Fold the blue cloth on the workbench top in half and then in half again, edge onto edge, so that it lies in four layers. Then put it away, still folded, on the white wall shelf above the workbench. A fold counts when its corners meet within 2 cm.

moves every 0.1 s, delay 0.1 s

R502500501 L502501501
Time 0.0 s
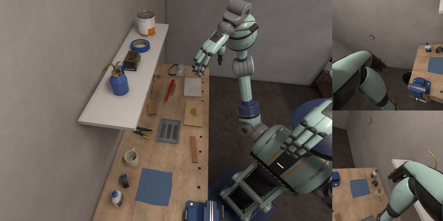C550 R545614400501600500418500442096t515488623i521606624m504606625r487607622e598637436 L595614318500600500581500559096t515512623i521394624m504394625r487393622e663629312

R499510499500499501500t500503501i500497501m500496500r500496500
R494527495499497501500t500507501i500493501m500493500r500493500
R491541493498496502500t500510501i500490501m500490500r500490500
R489548492497495502500t500511500i500490500m500490500r500490500
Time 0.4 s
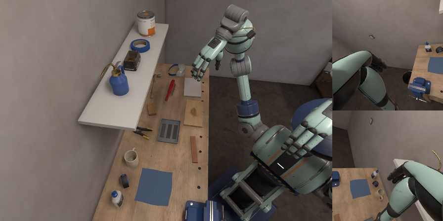C550 R543624398499600500420499440088t515495624i521598626m504599625r488599622e597644446 L595614318500600500581500559096t515512623i521394624m504394625r487393622e663629312

R488552490497494502500t500510500i500490500m500489500r500490500
R488552489497494502500t500510500i500490500m500489500r500490500
R489553488497494502500t500511500i500490500m500489500r500489500
R489552489497494502500t500511500i500490500m500489500r500489500
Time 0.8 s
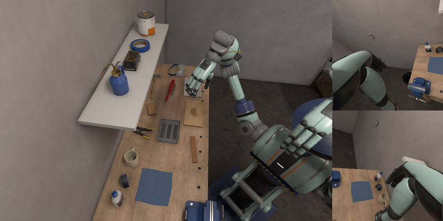C550 R537646393496600496425494434062t515508624i521585626m504585625r488586622e590660460 L595614318500600500581500559096t515512623i521394624m504394625r487393622e663629312

R488553489497494502500t500511500i500490500m500489500r500489500
R488553490497494502500t500499500i500499500m500499500r500494500
R489552490497494502500t501510499i500494499m500497499r500495500
R489553489498494502500t500499500i500498500m500498500r500499500
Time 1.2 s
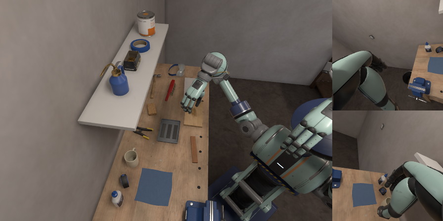C550 R531668389494599491432489428047t515516624i521577625m504578625r488576622e580678467 L595614318500600500581500559096t515512623i521394624m504394625r487393622e663629312

R488554489498494502500t500503500i500495500m500495500r500497500
R488553490498494502500t500503500i500499500m500499500
R489554491497494502500t501519496i500491498m500496499
R490554491497494502500t499500500i500499500m500499500
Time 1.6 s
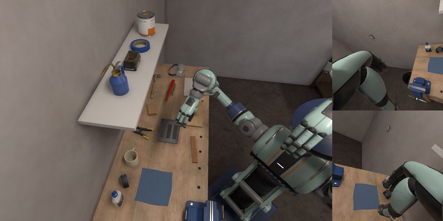C550 R526690384491599488438485423033t516524624i521571625m504574625r488573622e569701467 L595614318500600500581500559096t515512623i521394624m504394625r487393622e663629312

R489554490498494502500t499500500i500499500
R489553488499494502500t499493502i500503501m500500501
R490553486499495502500t500497501e496539490
R491552483499496502500
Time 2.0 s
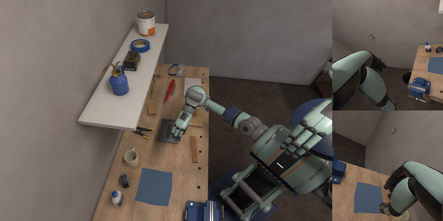C550 R520713378490598484445481419035t515522624i521572625m504573625r488573622e563727460 L594614318500600500581499559096t515512623i521394624m504394625r487393622e663629312

R491550482499497501500
R490551479
R490549478499499501500
R490550477
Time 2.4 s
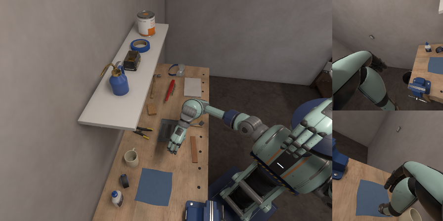C550 R514734369489598483447480417036t515521625i521572625m504572626r488573622e565739458 L595614318500600500581500559096t515512623i521394624m504394625r487393622e664629312

R490549476
R490548476500499500500
R491543478
R495527487
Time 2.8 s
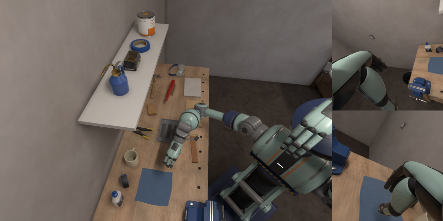C550 R510754359490598483449480417036t515521625i521572625m504572626r488573622e565745454 L595614318500600500581500559096t515512623i521394624m504394625r487393622e664629312

R499508496
hold
hold
hold
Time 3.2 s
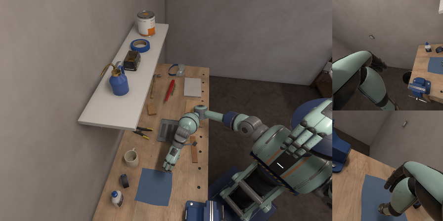C550 R509756357489598483449479417036t515521625i521572625m504572626r488573622e564746453 L595614318500600500581500559096t515512623i521394624m504394625r487393622e664629312

hold
R501499504
hold
R502499504
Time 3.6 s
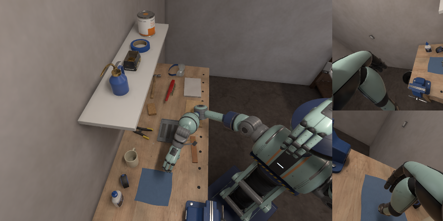C550 R509756357489598483449479417036t515521625i521572625m504572626r488573622e564746454 L594614318500600500581499559096t515512623i521394624m504394625r487393622e664629312

hold
hold
R499501500
R483508491502496500500
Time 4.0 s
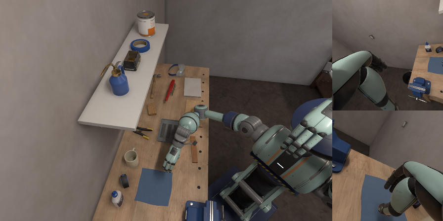C550 R509756357489598483449479417036t515521625i521572625m504572626r488573622e564746454 L595614318500600500581500559096t515512623i521394624m504394625r487393622e664629312

R466515481504492500500
R456518474506490500500
R455520472506490500500
R457519472506490501500
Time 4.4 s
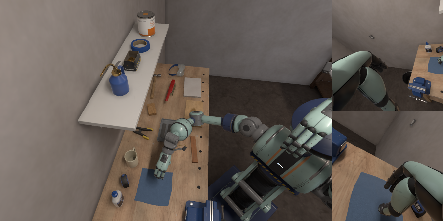C550 R492763348492599489459486410036t515521625i521572625m504572626r488573622e553749437 L594614318500600500581500559096t515512623i521394624m504394625r487393622e664629312

R458519473505490501500
R460517474505490501500
R461517475505491501500
R466515478505492501500
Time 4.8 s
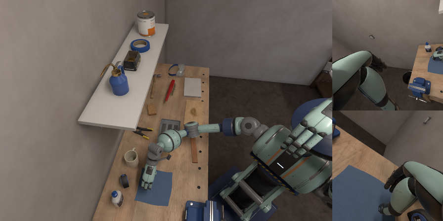C550 R475771338493600495472493404036t515521625i521572625m504572626r488573622e544747414 L595614318500600500581500559096t515512623i521394624m504394625r487393622e664629312

R472513482504493501500
R478511485503494501500
R483514488503495501500
R489518492502497501500
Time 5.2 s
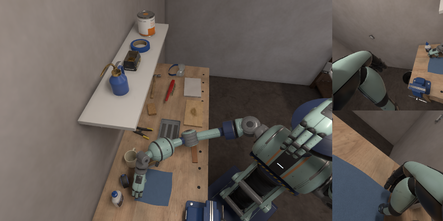C550 R463777331494600499481498402036t515521625i521572625m504572626r488573622e540739396 L595614318500600500581500559096t515512623i521394624m504394625r487393622e664629312

R495521495502498501500
R500520498
R504515501
R506509503500500500500
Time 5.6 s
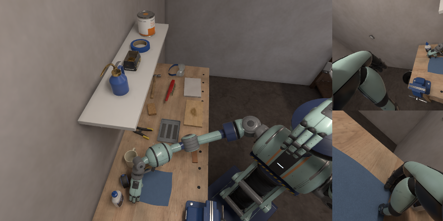C550 R460784329493600501483499401036t515520625i521571625m504572626r488573622e540737389 L595614318500600500581500559096t515512623i521394624m504394625r487393622e664629312

hold
Ri500502501
Rt501501500
R506508504t501504500i500499501m500497500r500497500
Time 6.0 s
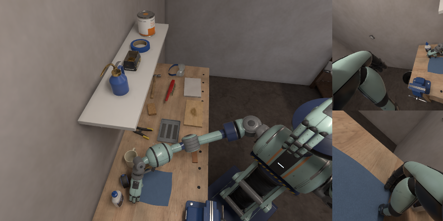C550 R460784329493600501484500401036t515520625i521570625m504572626r488573622e540736388 L595614318500600500581500559096t515512623i521394624m504394625r487393622e664629312

R506505505499500500500t500506500i500496500m500494500r500495500
R506504506i500495500r500495500
R505503506t500506500i501494500m500494500r500495500
R505503506t500505500i500494500m500494500r500495500
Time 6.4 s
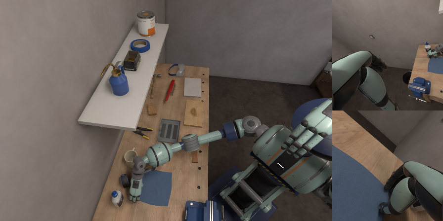C550 R460784330493600500484499401026t515525625i521567626m504566626r488567622e540737389 L595614318500600500581500559096t515512623i521394624m504394625r487393622e664629312

Rt500505500i500494500m500494500r500495500
R506504505t500505500i500494500m500494500r500495500
R506504505t500505500i500494500m500494500r500495500
R506504506t500506500i500494500m500494500r500495500
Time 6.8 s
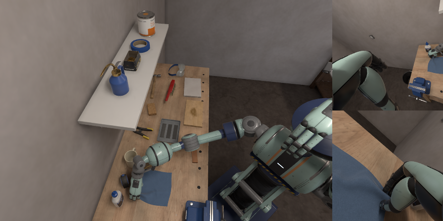C550 R460784330493600500484498401013t515531625i521560626m504558626r488560622e540738390 L595614318500600500581500559096t515512623i521394624m504394625r487393622e664629312

R506504506t500506500i500493500m500494500r500495500
R506504506t500506500i500493500m500494500r500495500
R506504506t500506499i500493499m500494499r500495500
Rt500506499i500492498m500494499r500494500
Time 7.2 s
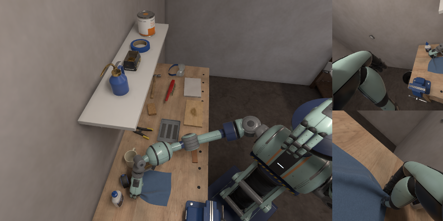C550 R461784331493600499484498401000t515537625i521553626m504551626r488554622e540738391 L595614318500600500581500559096t515512623i521394624m504394625r487393622e664629312

R505504506t500506499r500494500
R505504506t501504499i500496499m500498499r500495500
Rt502520493i499487495m501493496
R505501506t504533484i497479490m501489493
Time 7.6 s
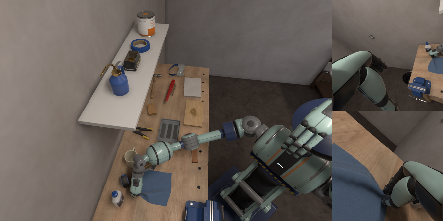C550 R461784332493600499484498401000t515538625i522551626m504550626r488548622e540739392 L595614318500600500581500559096t515512623i521394624m504394625r487393622e664629312

R505493506502501499500t505540478i496475487m501486492
R505484508504501498500
R506476513505500497500
R507476520506500497500
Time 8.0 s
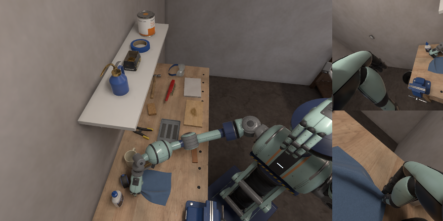C550 R461779335496600505484504401000t515541624i522550626m505549626r488547622e539736393 L594614318501600500581499559096t515512623i521394624m504394625r487393622e664629312

R508482526506501497500
R508490530506501497500
R508501531506500497500
R508508529506500497500
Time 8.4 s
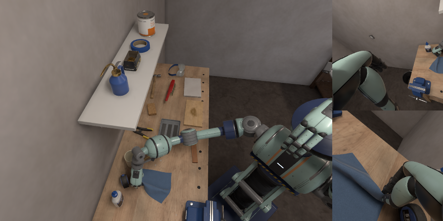C550 R463775346500599514483513402000t515541624i523550626m505550626r488547622e538734399 L595614318500600500581500559096t515512623i521394624m504394625r487393622e664629312

R507515521506501497500
R506516513505501497500
R505510506
hold
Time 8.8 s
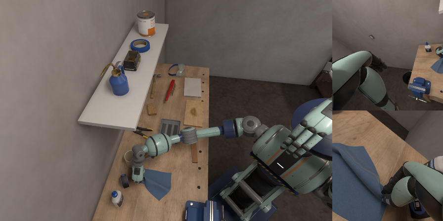C550 R464780352504598520484521404000t515541624i523550626m505550626r488547622e539735400 L595614318500600500581500559096t515512623i521394624m504394625r487393622e664629312

R504499502500500500500
hold
hold
hold
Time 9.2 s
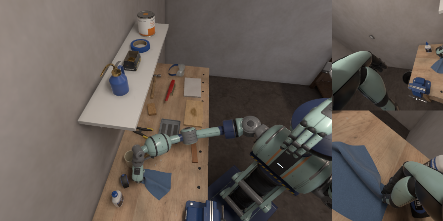C550 R464780352504598521484521404000t515541624i523550626m505550626r488547622e539735400 L595614318500600500581500559096t515512623i521394624m504394625r487393622e664629312

R504499500
R504499499
hold
hold
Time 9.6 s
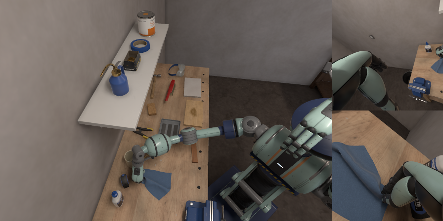C550 R464780352504598521484521404000t515541624i523550626m505550626r488547622e538735400 L595614318500600500581500559096t515512623i521394624m504394625r487393622e664629312

hold
R505499503t505535480i496477488m500488493
R505499505t503521490i497490495m499498497r499508501
R505499507t501496499i499509500m499511499r499519501
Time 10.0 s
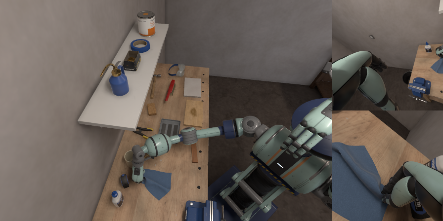C550 R464780352504598521484521404000t514541624i522551626m504550625r487549622e539736400 L595614318500600500581500559096t515512623i521394624m504394625r487393622e664629312

R505499509t501481501i499519500m500517500r500520500
R505498512t501477501i500519500m501521500r501513499
R505498514t500483501i500515499r501509499
R506498515t500494500i500505499m500506500
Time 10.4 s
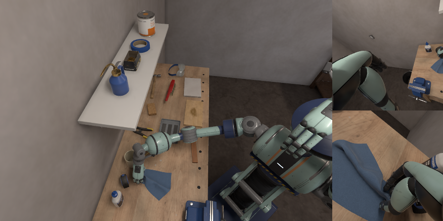C550 R465780357504598521484521404035t515522624i521571626m504572625r488569622e539737404 L595614318500600500581500559096t515512623i521394624m504394625r487393622e664629312

R506499516i500501500
R505499517t500501500
R505497515
R505487511
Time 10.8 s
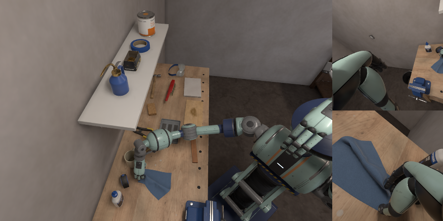C550 R466780363504598521484521404036t515521624i521572626m504572625r488573622e540738410 L595614318500600500581500559096t515512623i521394624m504394625r487393622e664629312

R505478505499502500500
R510476500498507501500
R516480496497513502500
R521488494496517502500
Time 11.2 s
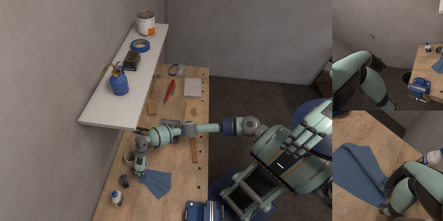C550 R469771363504598518474519405036t515521624i521572626m504572625r488573622e541739416 L595614318500600500581499559096t515512623i521394624m504394625r487393622e664629312

R522493492495518502500e507510515
R523496492495518502500e507510513
R523496492495518503500
R523496491495518503500
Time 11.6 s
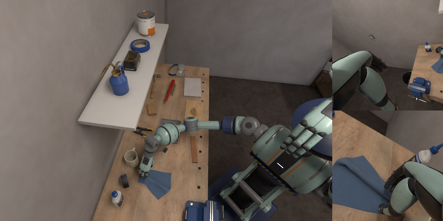C550 R478769359504599511450511414036t515521624i521572626m504572625r488573622e546743427 L595614318500600500581500559096t515512623i521394624m504394625r487393622e663629312

R523496491495518502500
R523495491495519502500
R524496491495519502500
R523496491495519502500
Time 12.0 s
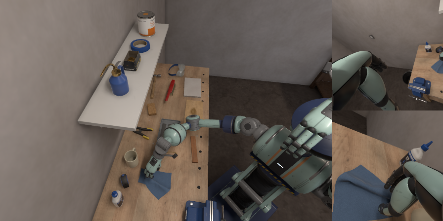C550 R487768354502600504429504430036t515521624i521572626m504572625r488573622e550746433 L595614318500600500581499559096t515512623i521394624m504394625r487393622e663629312

R522496492496517502500
R514497495497511501500
hold
hold
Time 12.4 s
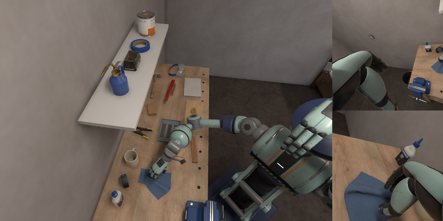C550 R492767351500600500418500442036t515521624i521572626m504572625r488573622e552749434 L595614318500600500581500559096t515512623i521394624m504394625r487393622e663629312

hold
hold
hold
R502499502
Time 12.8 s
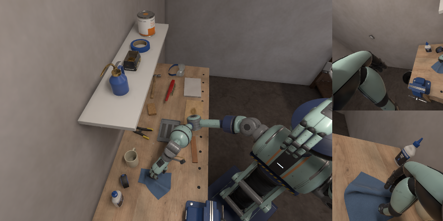C550 R492767351500600500418500442036t515521624i521572626m504572625r488573622e552748434 L595614318500600500581500559096t515512623i521394624m504394625r487393622e663629312

R502499503
hold
hold
hold
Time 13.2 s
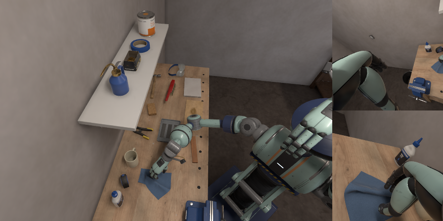C550 R492767352500600500418500442036t515521624i521572626m504572625r488573622e552748434 L595614318500600500581500559096t515512623i521394624m504394625r487393622e663629312

R502508482500498500500
R502517464500496501500
R503521456500496501500
R502521460500497501500
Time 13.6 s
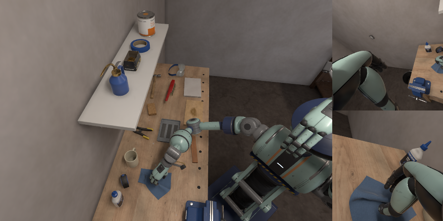C550 R492773340500600500421500439036t515521624i521572626m504572625r488573622e550753425 L595614318500600500581500559096t515512623i521394624m504394625r487393622e663629312

R502523472500497500500
R502524485
R502521495
R502517500
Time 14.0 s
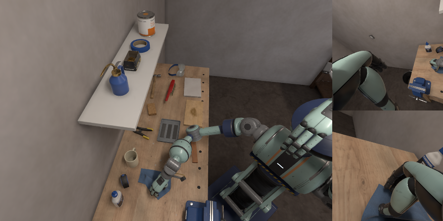C550 R493782331500600500422500437036t515521624i521572626m504572625r488573622e551757418 L595614318500600500581500559096t515512623i521394624m504394625r487393622e663629312

R501509501
hold
R501503501
hold
